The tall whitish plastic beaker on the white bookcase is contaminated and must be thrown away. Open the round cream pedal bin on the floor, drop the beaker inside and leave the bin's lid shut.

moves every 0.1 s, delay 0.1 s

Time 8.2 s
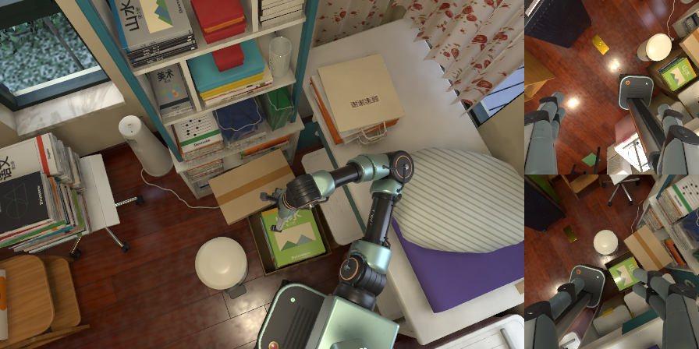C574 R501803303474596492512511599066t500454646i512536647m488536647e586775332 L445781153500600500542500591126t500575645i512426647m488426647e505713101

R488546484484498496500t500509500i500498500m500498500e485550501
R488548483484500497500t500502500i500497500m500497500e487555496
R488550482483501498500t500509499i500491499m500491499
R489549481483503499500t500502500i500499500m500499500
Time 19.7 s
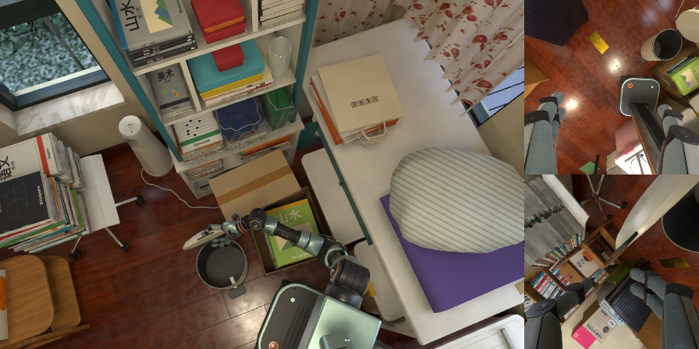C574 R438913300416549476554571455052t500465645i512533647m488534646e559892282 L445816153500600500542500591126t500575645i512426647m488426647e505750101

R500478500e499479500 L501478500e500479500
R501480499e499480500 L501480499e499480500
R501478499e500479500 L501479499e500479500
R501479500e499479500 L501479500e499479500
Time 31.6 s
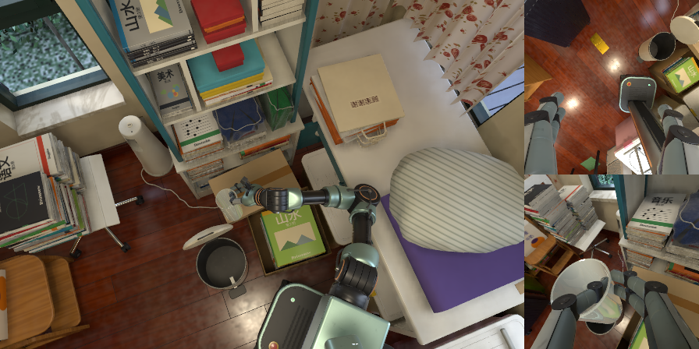C574 R464857332433570526555523581000t500492645i512505645m488508646e580838321 L445799153500600500542500591126t500575645i512426647m488426647e505731101

R479535464499487502500
R481538464498488500500
R482538465498489499500
R483538464498489499500
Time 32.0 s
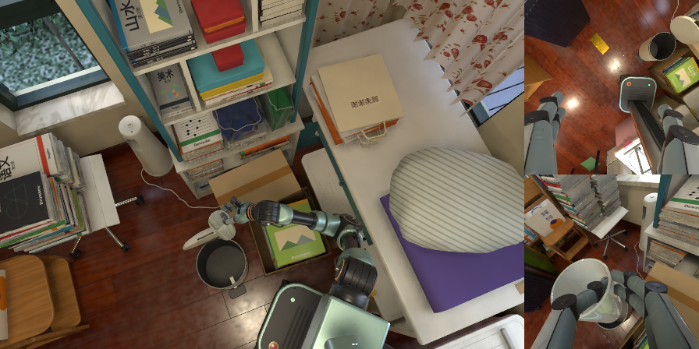C574 R455873316429570511538525589000t500492645i512505645m488508646e570862300 L445799153500600500542500591126t500575645i512426647m488426647e505731101

R484537464498490499500
R484536463498490498500
R484534462498490497500
R485531463498491498500
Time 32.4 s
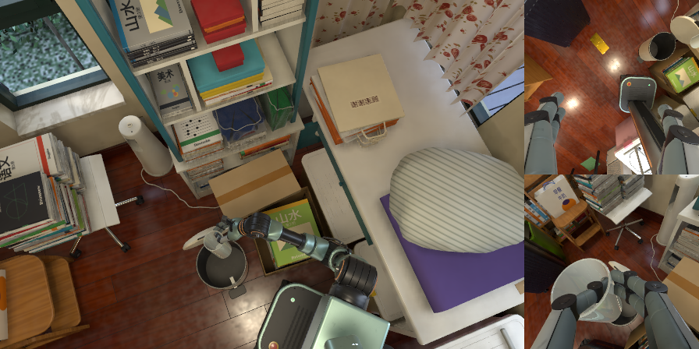C574 R448890300430572498525526593000t500492644i512505645m488508646e560873278 L445799153500600500542500591126t500575645i512426647m488426647e505731101

R487527465498492498500
R490522470498493499500
R493514477499494499500
R495510483499496499500
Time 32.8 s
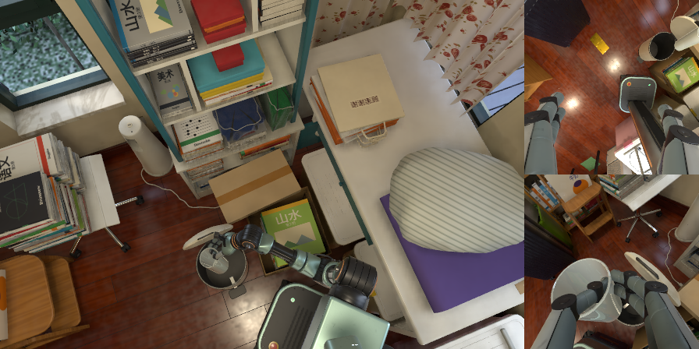C574 R442901286433573489515528595000t500492644i512505645m488508646e553876262 L445799153500600500542500591126t500575645i512426647m488426647e505731101

R497505490
R499502496499499500500
R501500499
hold
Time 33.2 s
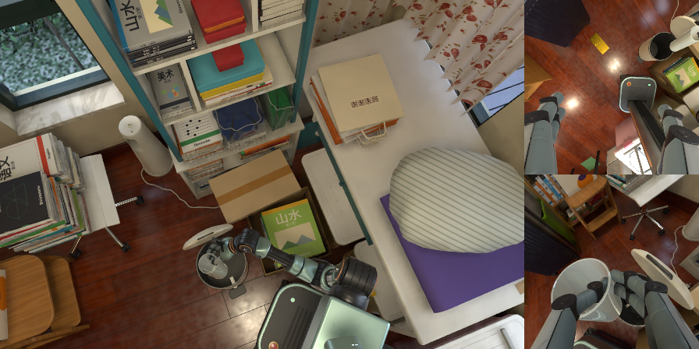C574 R441904282434574486512529595000t500492644i512505645m488508646e550876258 L445799153500600500542500591126t500575645i512426647m488426647e505731101

hold
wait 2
R501499501
R501499502
hold
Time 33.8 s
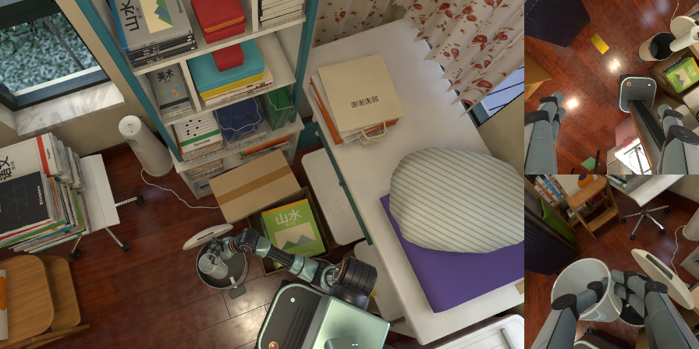C574 R441904282434574486512529595000t500492644i512505645m488508646e550876258 L445799153500600500542500591126t500575645i512426647m488426647e505731101

hold
Rm500485492
hold
R501502500 L502502500
R501508500e500508499 L502508500e500508500
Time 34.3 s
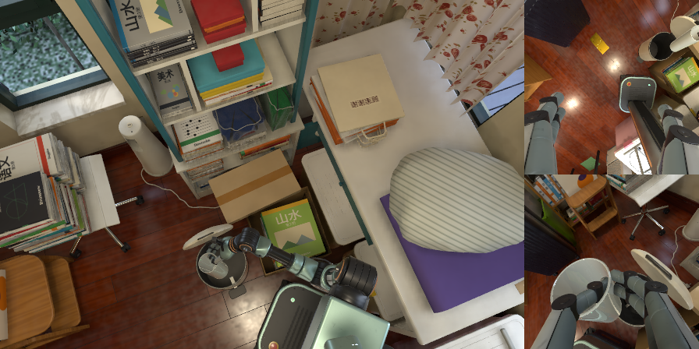C574 R441903283434574486512529595000t500492645i512505645m488508646e550876259 L445799153500600500542500591126t500575645i512426647m488426647e505731101

R501514500e499517499 L501514500e500516501
R501519500e499522499 L501520500e500521501
R501523500e500521499 L501523500e498522499
R501525500e501521499 L501526500e497523498
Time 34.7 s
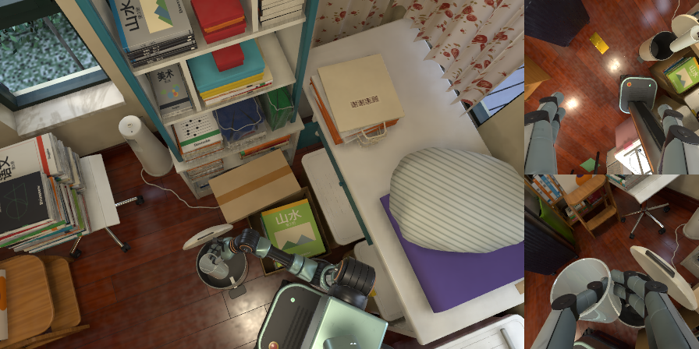C574 R441909283434574486512529595000t500492645i512505645m488508646e550881258 L445805153500600500542500591126t500575645i512426647m488426647e505737100

R501521500e500521500 L501522500e498521499
R501520500e499521500 L502520500e500521500
R501519500e499521500 L502519500e500520501
R501520500e499521500 L501520500e500521501
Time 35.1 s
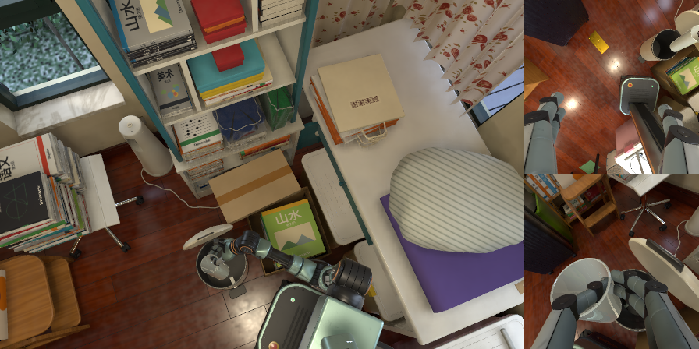C574 R441920283434574486512529595000t500492645i512505645m488508646e551890258 L445815153500600500542500591126t500575645i512426647m488426647e504746100

R500520500e499521500 L501521500e499521501
R500520500e499521500 L501520500e500521500
R501520500i500488494m500486493e499521500 L501520500e500521500
R501520500e500521500 L501519500e500521501
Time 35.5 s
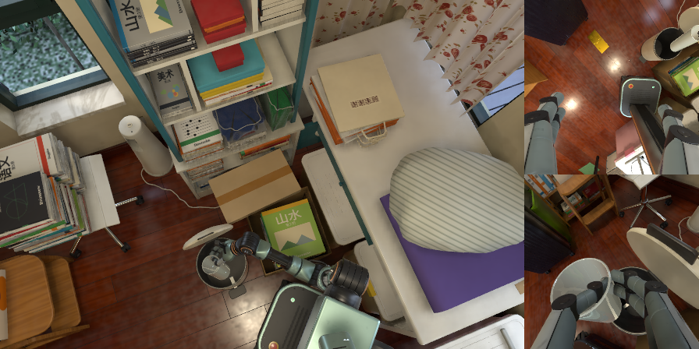C574 R441929283434574486512529595000t500492645i512505645m488508646e551899258 L445825153500600500542500591126t500575645i512426647m488426647e504755100

R501520500e500521500 L501520500e500520501
R501519501e499521500 L501520500e500520501
R501519501e499521500 L502520500e500521500
R501519500e499521500 L502519500e500520501
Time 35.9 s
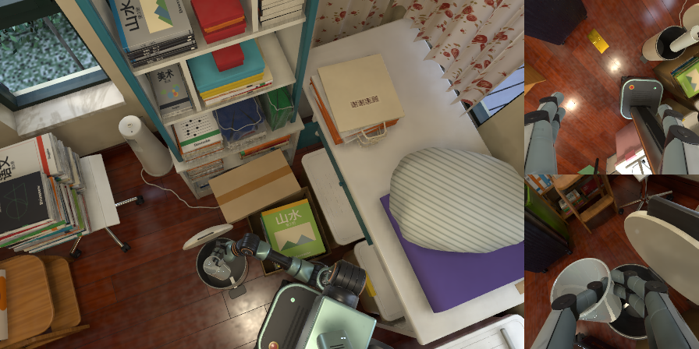C574 R441938283434574486512529595000t500492645i512505645m488508646e551908258 L445834153500600500542500591126t500575645i512426647m488426647e504764100

R501517500e499521500 L501517500e502519502
R501511500e498519500 L501511500e504515505
R500504500
L501500500
